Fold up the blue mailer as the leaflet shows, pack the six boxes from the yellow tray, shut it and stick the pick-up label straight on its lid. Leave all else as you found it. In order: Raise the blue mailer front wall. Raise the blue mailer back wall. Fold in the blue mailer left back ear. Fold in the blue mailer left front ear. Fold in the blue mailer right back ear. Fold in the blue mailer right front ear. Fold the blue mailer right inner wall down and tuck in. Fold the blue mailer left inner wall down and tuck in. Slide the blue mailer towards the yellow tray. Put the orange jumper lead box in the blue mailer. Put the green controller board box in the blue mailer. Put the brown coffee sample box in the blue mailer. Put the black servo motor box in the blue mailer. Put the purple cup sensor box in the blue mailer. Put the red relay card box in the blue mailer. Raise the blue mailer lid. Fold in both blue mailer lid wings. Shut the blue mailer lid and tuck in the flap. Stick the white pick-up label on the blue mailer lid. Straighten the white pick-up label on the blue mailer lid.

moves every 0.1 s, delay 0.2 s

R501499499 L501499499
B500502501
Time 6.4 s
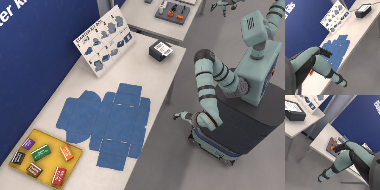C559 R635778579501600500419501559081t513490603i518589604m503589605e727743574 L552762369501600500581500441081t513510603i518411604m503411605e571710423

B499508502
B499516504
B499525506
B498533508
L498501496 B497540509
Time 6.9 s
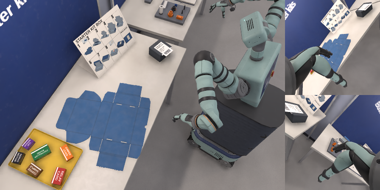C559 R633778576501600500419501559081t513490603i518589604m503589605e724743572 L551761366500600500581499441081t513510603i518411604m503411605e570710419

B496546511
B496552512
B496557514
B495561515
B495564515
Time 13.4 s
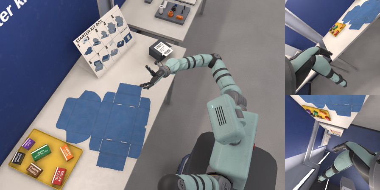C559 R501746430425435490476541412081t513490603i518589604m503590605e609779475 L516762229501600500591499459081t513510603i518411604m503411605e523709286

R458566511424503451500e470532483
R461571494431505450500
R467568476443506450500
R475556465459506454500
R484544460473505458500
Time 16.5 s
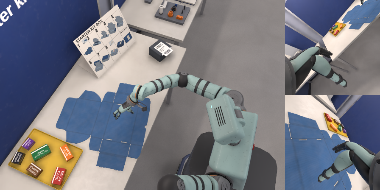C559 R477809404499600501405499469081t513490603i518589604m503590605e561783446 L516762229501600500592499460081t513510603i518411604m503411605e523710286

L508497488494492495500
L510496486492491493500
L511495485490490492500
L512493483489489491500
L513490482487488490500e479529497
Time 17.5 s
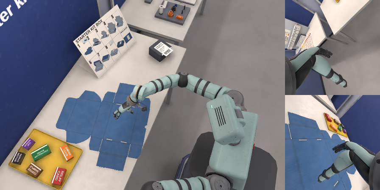C559 R477809403499600501405499469081t513490603i518589604m503590605e561783446 L526755211534589471594465503081t513510603i518411604m503411605e508730284

L506467490475487485500e488546486
L501465494474488484500e491551482
L495464498472490483500
L487464503471491482500e500552478
L479466509470493481500
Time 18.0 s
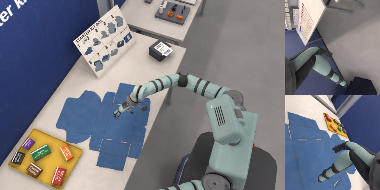C559 R477809404499600501405499469081t513490603i518589604m503590605e561783446 L530738204565557450576452544081t513510603i518411604m503411605e501753276

L471471512469495479500e511550473
L463477515469497477500e517549469
L457487517470499476500e522545467
L450498519470501474500e527541467
L446511518471503472500e531536466
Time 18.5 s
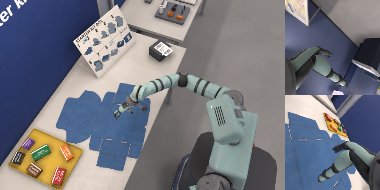C559 R477809404499600501405499469081t513490603i518589604m503590605e561783446 L516720209582496443552464577081t513510603i518411604m503411605e505780262

L445526516474504471500e536530466
L446541512476505469500e540524466
L451554505478506467500e543517466
L459568497480506465500e545512467
L469565500477501460500
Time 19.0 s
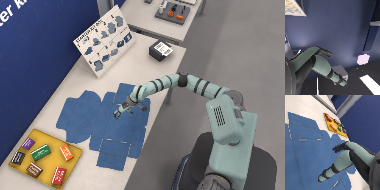C559 R477809404499600501405499469081t513490603i518589604m503590605e561783446 L485729219557429459544485589081t513510603i518411604m503411605e523798242

L478516534462485455500e530499480
L484464576447468460500e511495491
L487450598439457471500e500496498
L482469595442461479500e495499503
L465498579458485479500e487502509
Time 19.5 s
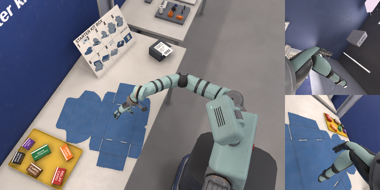C559 R477809403499600501405499469081t513490603i518589604m503590605e561783446 L466743236488403521521518596081t513510603i518411604m503410605e542801229

L449521566478512473500e478503515
L445532564490525467500e474502519
L451535566494528464500e474500520
L461535568495528464500e475498520
L471535568495527465500e475497521
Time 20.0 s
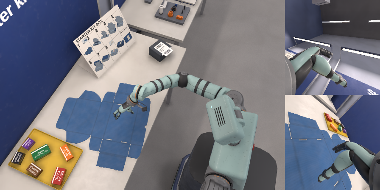C559 R477809403499600501405499469081t513490603i518589604m503590605e561783446 L446745278453447570525568569081t513510603i518411604m503410605e533802235

L480534567495524465500
L488534564494522466500
L496531559493521468500
L502528553492518470500e480489519
L507525548492515472500
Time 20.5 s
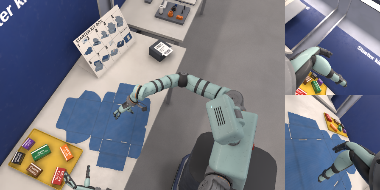C559 R477809404499600501405499469081t513490603i518589604m503590605e561783446 L428770319474484595591527530081t513510603i518411604m503410605e521801247

L510523543492513474500e482490520
L512519536492511475500
L513516530494509475500e486490518
L512512523496507475500
L511510519496505477500
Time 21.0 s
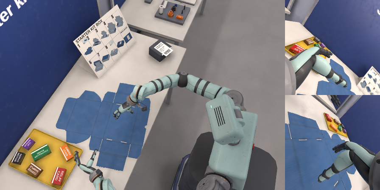C559 R477809404499600501405499469081t513490603i518589604m503590605e561783446 L432788344499505600597477502081t513510603i518411604m503410605e512796256

L511509515496503480500e490494514
L510506511497502483500
L508504509497501486500
L507503506497501490500
L506501504498501493500
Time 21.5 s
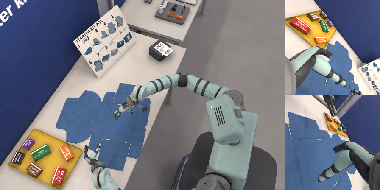C559 R477809404499600501405499469081t513490603i518589604m503590605e561783446 L437795353511509599579439497081t513510603i518411604m503410605e507792262

L504499503499500496500
L502499501499500499500
hold
hold
hold
